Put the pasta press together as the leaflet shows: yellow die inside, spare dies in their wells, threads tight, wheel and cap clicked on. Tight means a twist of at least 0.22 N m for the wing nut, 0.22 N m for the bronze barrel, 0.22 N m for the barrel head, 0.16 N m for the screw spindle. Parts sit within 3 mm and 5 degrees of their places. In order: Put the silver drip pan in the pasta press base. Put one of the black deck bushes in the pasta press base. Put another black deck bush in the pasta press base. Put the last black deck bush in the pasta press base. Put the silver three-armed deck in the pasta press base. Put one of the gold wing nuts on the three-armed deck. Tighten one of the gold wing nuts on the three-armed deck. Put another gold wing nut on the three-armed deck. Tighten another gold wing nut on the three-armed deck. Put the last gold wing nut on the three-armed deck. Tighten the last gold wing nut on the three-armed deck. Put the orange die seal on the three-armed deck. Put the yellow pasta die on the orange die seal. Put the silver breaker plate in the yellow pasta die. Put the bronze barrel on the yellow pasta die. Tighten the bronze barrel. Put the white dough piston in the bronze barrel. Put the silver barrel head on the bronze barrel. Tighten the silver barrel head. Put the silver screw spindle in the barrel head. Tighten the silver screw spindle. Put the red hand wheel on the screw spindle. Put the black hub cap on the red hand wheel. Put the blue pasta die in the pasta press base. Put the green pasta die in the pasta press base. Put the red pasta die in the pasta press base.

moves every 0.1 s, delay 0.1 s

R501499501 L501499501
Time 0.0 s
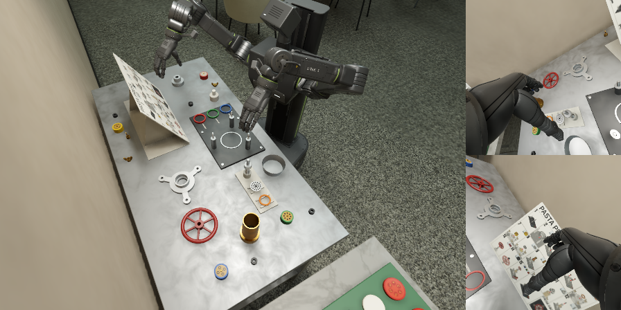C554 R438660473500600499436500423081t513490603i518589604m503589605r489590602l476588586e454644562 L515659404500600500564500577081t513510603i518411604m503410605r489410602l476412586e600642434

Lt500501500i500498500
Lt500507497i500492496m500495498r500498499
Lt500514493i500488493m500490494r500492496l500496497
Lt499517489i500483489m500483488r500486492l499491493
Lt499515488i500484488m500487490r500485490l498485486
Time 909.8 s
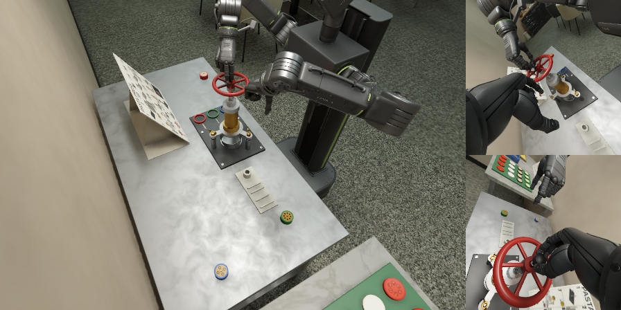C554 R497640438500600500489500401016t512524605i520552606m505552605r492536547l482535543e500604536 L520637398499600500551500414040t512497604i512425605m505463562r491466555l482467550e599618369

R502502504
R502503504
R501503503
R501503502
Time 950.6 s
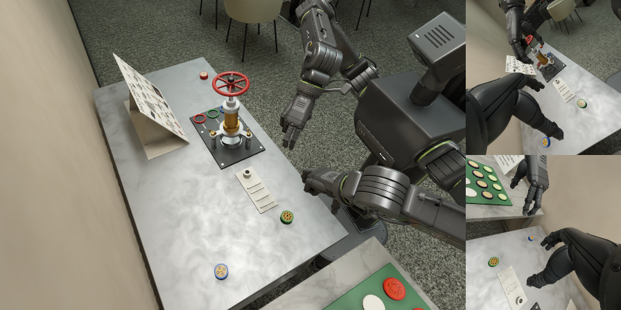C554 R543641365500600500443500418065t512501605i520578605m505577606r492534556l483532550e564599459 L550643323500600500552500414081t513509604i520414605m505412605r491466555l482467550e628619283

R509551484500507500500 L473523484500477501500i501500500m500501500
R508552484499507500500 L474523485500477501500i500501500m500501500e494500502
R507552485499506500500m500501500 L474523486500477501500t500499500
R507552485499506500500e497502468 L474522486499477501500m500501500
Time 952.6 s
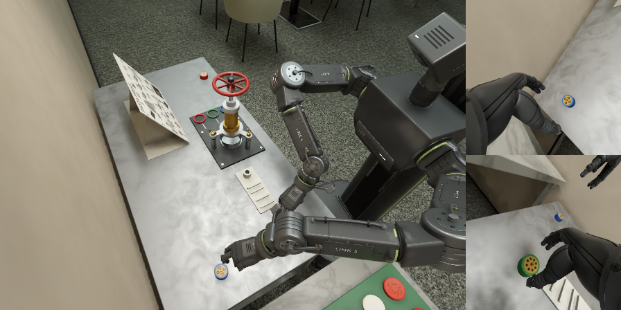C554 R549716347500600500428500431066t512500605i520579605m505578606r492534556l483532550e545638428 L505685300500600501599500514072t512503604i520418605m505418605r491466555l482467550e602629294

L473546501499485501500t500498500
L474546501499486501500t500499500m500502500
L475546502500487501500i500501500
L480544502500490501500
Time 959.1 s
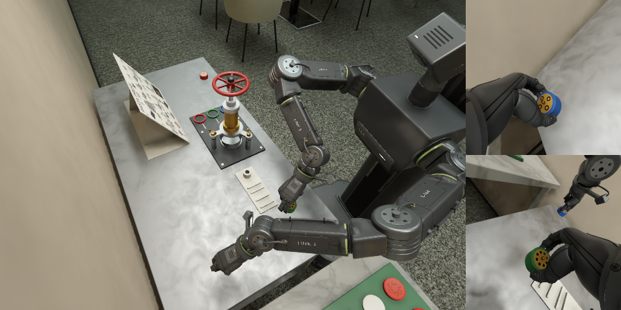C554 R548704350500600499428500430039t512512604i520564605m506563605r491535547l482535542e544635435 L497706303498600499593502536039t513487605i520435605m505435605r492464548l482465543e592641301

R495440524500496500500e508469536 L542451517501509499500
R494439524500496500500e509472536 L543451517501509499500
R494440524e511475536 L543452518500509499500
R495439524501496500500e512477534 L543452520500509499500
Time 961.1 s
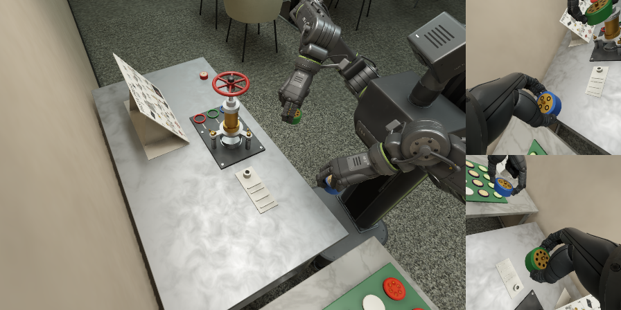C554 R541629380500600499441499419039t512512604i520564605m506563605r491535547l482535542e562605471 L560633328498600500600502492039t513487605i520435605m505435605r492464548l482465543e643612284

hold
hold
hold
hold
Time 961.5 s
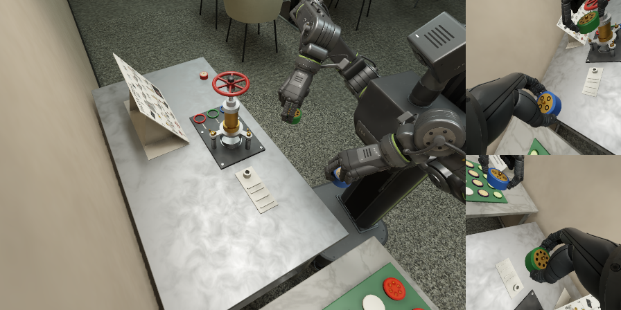C554 R541629380500600499441499419039t512512604i520564605m506563605r491535547l482535542e562605471 L563630330499600500599501490039t513487605i520435605m505435605r492464548l482465543e644611284

B500499500
B500494501
B501488502
B502481502
B502474503
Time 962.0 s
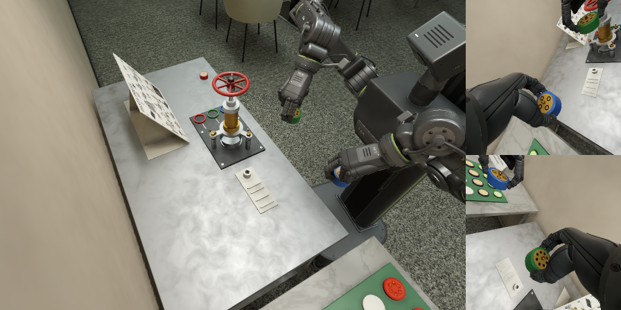C554 R540629381500600499441499419039t512512604i520564605m506563605r491535547l482535542e560605475 L563630332499600500600501490039t513487605i520435605m505435605r492464548l482465543e642611288

B502468504
B503462505
B503456505
B503450506
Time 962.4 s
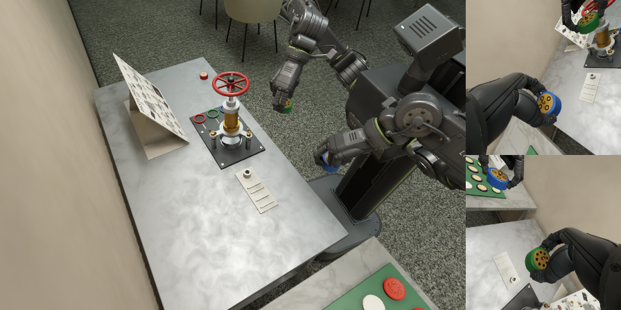C554 R535629392500600499442499418039t512512604i520564605m506563605r491535547l482535542e555606484 L558630342499600500600501491039t513487605i520435605m505435605r492464548l482465543e639611298

B504446507
B505441507
Lt502480496i498513498m500508499r500499499 B505437507
B505433508
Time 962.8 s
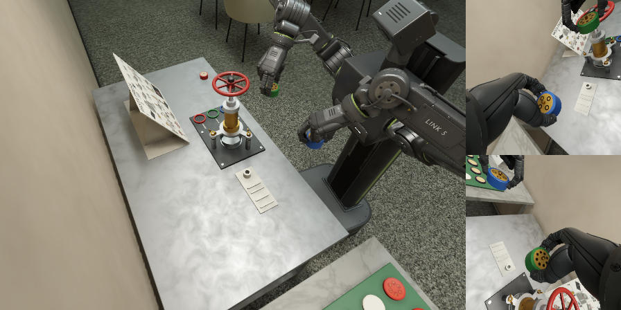C554 R526629412500600499444499417039t512512604i520564605m506563605r491535547l482535542e542605508 L550630363499600500600501493039t513487605i520435605m505435605r492464548l482465543e630611324

B505430509
L501498502 B506427509
B506425509
B506423509
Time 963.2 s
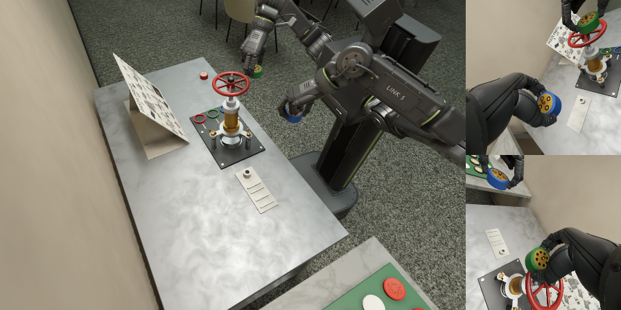C554 R516629433500600499446499416039t512512604i520564605m506563605r491535547l482535542e531605526 L541630384499600500600501495039t513487605i520435606m505436606r492463547l482465543e623611344

B506423510
B506423510
B506423509
B506423509
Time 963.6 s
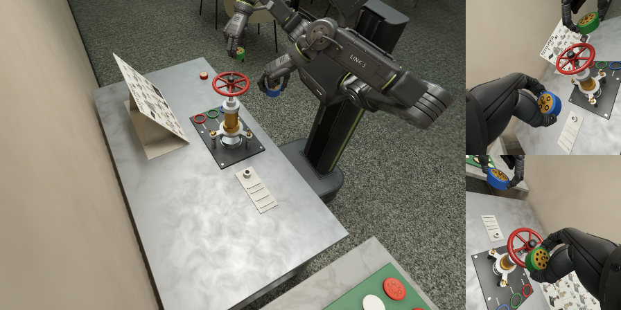C554 R502629458500600499448499415039t512512604i520564605m506563605r491535547l482535542e515605551 L528629410499600500600501498039t513487605i520435606m505436606r492463547l482465543e612611372

B506425509
B506427509
B505430509
B505433508
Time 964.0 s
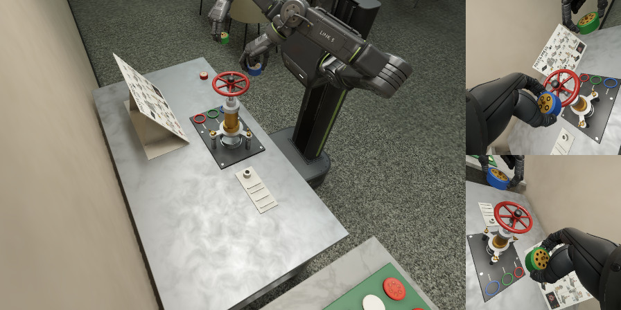C554 R488629483500600499450499413039t512512604i520564605m506563605r491535547l482535542e499605576 L516629436499600500600501501039t513487605i520435606m505436606r492463547l482465543e601611400

B505436508
B505440507
B504445507
B503451506
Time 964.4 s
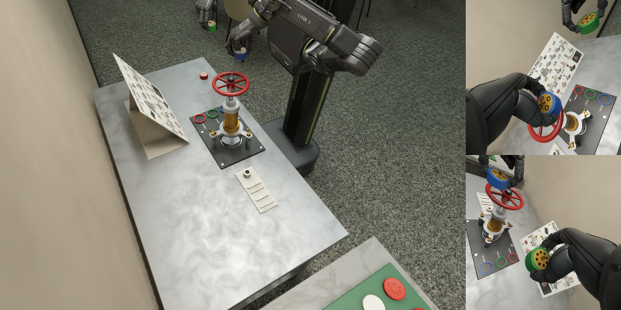C554 R474629506500600499452499412039t512512604i520564605m506563605r491535547l482535542e482605602 L503629460499600500600501503039t513487605i520435606m505436606r492463547l482465543e588611428

B503456505
B503462504
B503468504
B502474504
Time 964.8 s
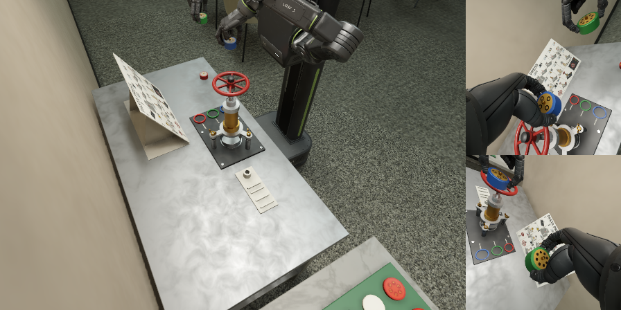C554 R466629520500600499454499411039t512512604i520564605m506563605r491535547l482535542e473605614 L495629474499600500600501505039t513487605i520435606m505436606r492463547l482465543e581611442

B501480503
B501487501
hold
hold
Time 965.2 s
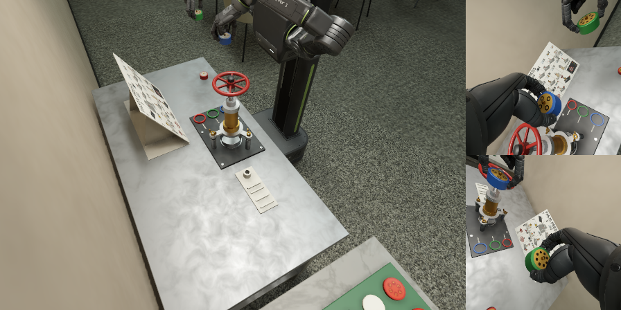C554 R462629525500600499454499411039t512512604i520564605m506563605r491535547l482535542e469605619 L492629480499600500600501505039t513487605i520435606m505436606r492463547l482465543e578611447

hold
hold
hold
hold
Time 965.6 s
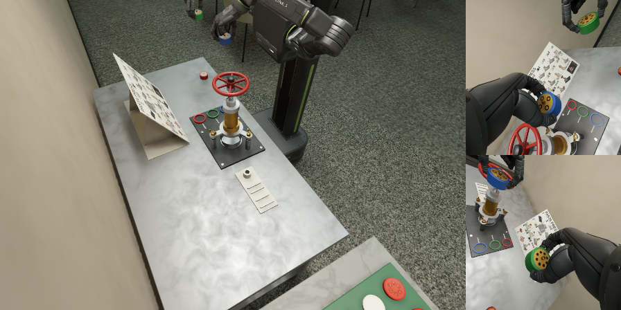C554 R463629524500600499454499411039t512512604i520564605m506563605r491535547l482535542e469605619 L492630479499600500600501505039t513487605i520435606m505436606r492463547l482465543e579611447

R501507498
R503516494
R503528490
R503537488
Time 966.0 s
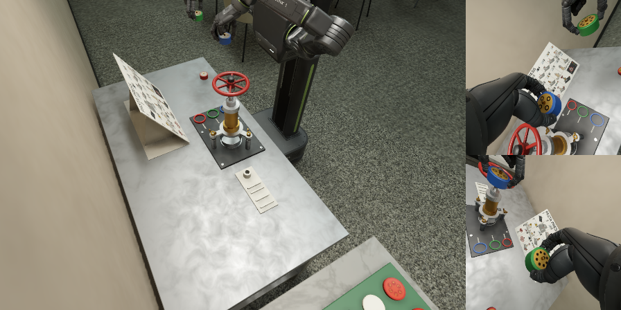C554 R463631524500600499454499411039t512512604i520564605m506563605r491535547l482535542e469606618 L492629479499600500600501505039t513487605i520435606m505436606r492463547l482465543e579611447

R504545486e491509490
R505550484500499500500e491509487
R506552482
R505552481
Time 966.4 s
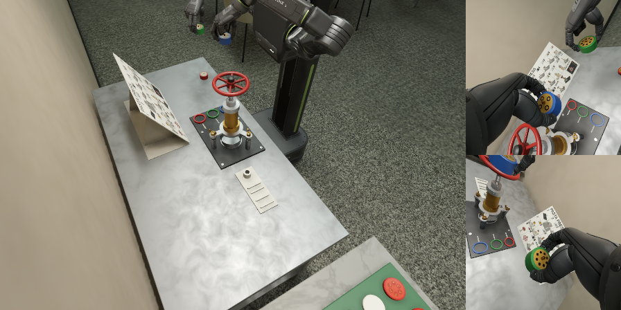C554 R463644519500600499454499411039t512512604i520564605m506563605r491535547l482535542e466608615 L492630479499600500600501505039t513487605i520435606m505436606r492463547l482465543e579611447

R505552481
R505553481
R505553482e491514475
R505552482t502520496m499490498r500501500e491514473
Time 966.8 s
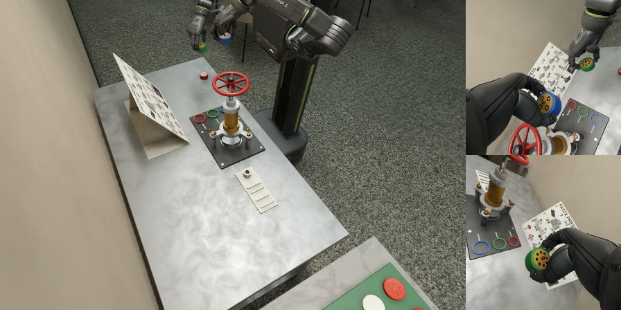C554 R465661513500600500455500411039t512512604i520564605m506563605r491535547l482535542e463612609 L492630479499600500600501505039t513487605i520435606m505436606r492463547l482465543e579611447

R506552481e492516471
R506551480e492518468
R508550476499499500500e493520464
R510547472
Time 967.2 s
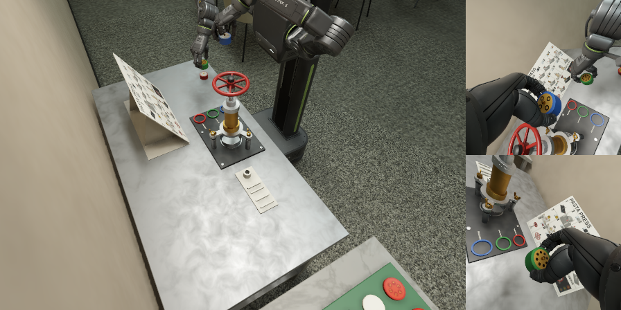C554 R466678507500600500455500411039t513512604i520564605m505563605r491536547l482535542e460617600 L492630479499600500600501505039t513487605i520435606m505436606r492463547l482465543e579611447

R513543467
R514539464
R515537462
R515537461e508525453
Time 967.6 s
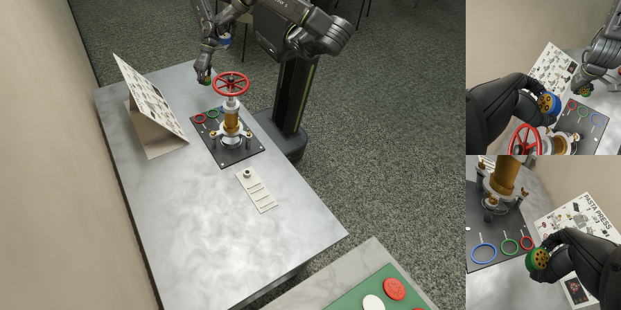C554 R469692497501600500456500410039t513512604i520564605m505563605r491536547l482535542e459624587 L492630479499600500600501505039t513487605i520435606m505436606r492463547l482465543e579611447

R514538462
R513539464
R510539473
R507538483
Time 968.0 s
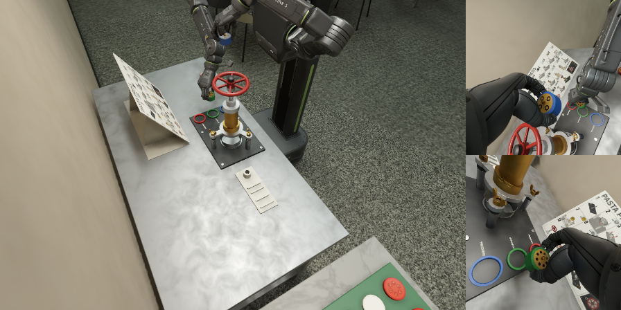C554 R473704484501600500456500410039t513512604i520564605m505563605r491536547l482535542e461632572 L492630479499600500600501505039t513487605i520435606m505436606r492463547l482465543e579611447

R503532492
R501525497e501517491
R500515500
hold
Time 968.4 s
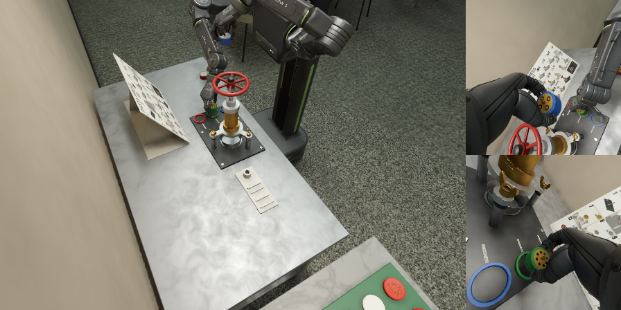C554 R475716480501600499456500410039t513512604i520564605m505563605r491536547l482535542e462640566 L492630479499600500600501505039t513487605i520435606m505436606r492463547l482465543e578611447

hold
R500500501
Rt500520496
hold
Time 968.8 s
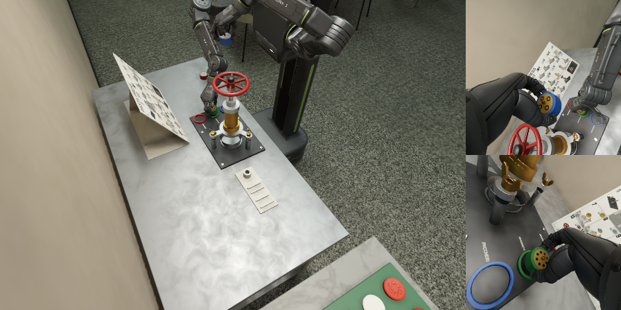C554 R475718480500600499456499410039t513512604i520564605m505563605r491536547l482535542e462641565 L492630479499600500600501505039t513487605i520435606m505436606r492463547l482465543e579611447

R501500501
R501503501e499507500 Lt501480496m501508498
R501505502e498512500
R501506502e497515502
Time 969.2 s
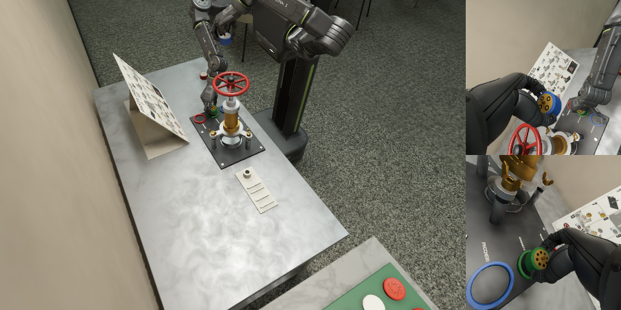C554 R475718480500600499456499410039t512512604i520564605m505563605r491536547l482535542e462642565 L492630479499600500600501505039t513487605i520435606m505436606r492463547l482465543e579611447

R500505502e497514502
R500504502
R500504501
R501503502
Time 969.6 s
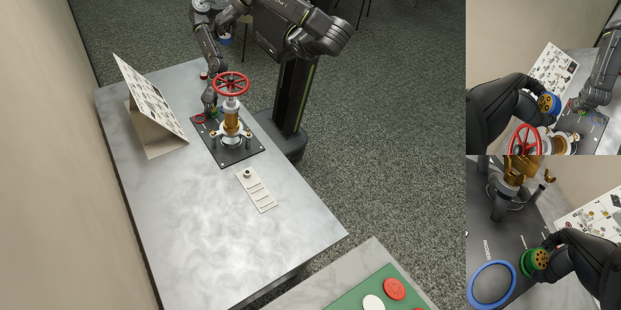C554 R475720480500600499456499410039t512512604i520564605m505563605r491536547l482535542e461646566 L492630479499600500600501505039t513487605i520435606m506436606r492463547l482465543e578611447

R501503502
R501502502
R500502501
R500502501
